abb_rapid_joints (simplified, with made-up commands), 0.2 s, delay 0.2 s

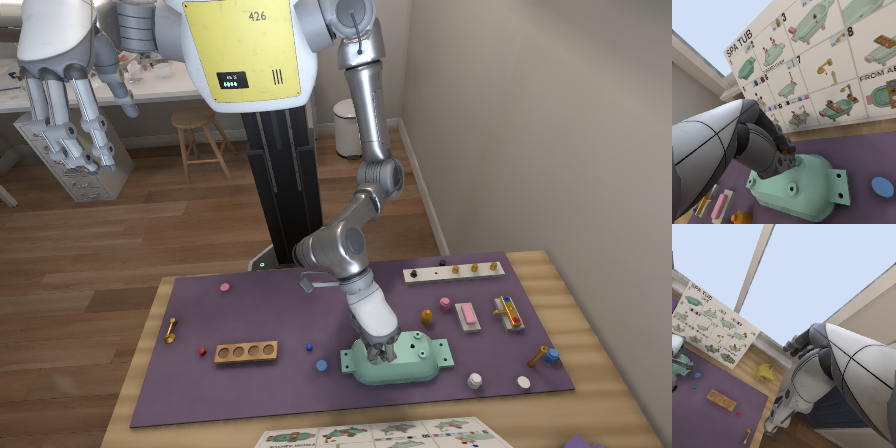R joints 96 55 -52 107 -103 100 -111, 555 -91 568, 0 0 -100, 100 0 0, 104, tips 9 -10 133, 25 112 135, 7 113 135, -11 113 131. L joints 21 12 -26 94 -17 -86 60, 655 221 109, 7 5 -100, -86 -50 -9, 4, tips 16 -37 134, 25 -54 136, 6 -59 135, -11 -46 60. Torso joints 841. Base. Camera 947 163 780, -69 1 -72, 6 100 -5
T_ROB_R: MoveAbsJ [95.7,55.3,-52.3,107.3,-103.3,99.9,-110.8], v10, fine, tool0;
T_ROB_R: g_MoveTo 103.7;
T_ROB_R: Set_thumb [8.8,-9.9,133.1];
T_ROB_R: Set_index [24.9,112.3,134.9];
T_ROB_R: Set_middle [6.5,112.7,135.3];
T_ROB_R: Set_ring [-11.4,113.1,131.3];
T_ROB_L: MoveAbsJ [20.7,11.9,-26.2,93.9,-16.7,-85.5,60.2], v10, fine, tool0;
T_ROB_L: g_MoveTo 3.7;
T_ROB_L: Set_thumb [16.3,-36.9,134.4];
T_ROB_L: Set_index [25.5,-54.5,135.7];
T_ROB_L: Set_middle [6.1,-59.1,135.2];
T_ROB_L: Set_ring [-10.7,-46.2,60.2];
Set_torso [841.5];
Set_base [0.0,0.0,0.0];

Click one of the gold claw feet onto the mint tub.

T_ROB_L: MoveAbsJ [20.4,11.9,-26.0,93.6,-16.4,-84.9,60.4], v10, fine, tool0;
T_ROB_L: g_MoveTo 0.0;
T_ROB_L: Set_thumb [15.3,-46.9,131.4];
T_ROB_L: Set_index [25.5,-55.5,134.7];
T_ROB_L: Set_middle [6.1,-55.2,133.0];
T_ROB_L: Set_ring [-10.7,-45.4,60.8];
Set_base [0.1,-0.1,0.0];
